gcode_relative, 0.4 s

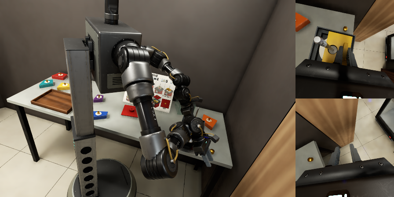R 404 -511 191, 34 -52 -78, -84 -55 0, 32. L 514 -249 197, 41 -40 -82, -71 -71 0, 13. Base. Camera -173 -840 841, 42 74 -52, 90 -42 13

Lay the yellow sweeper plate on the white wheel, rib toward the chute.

T2 G91 G1 X-0.6 Y1.0 Z-8.1 A0.0 B0.0 C-0.5 S0.0
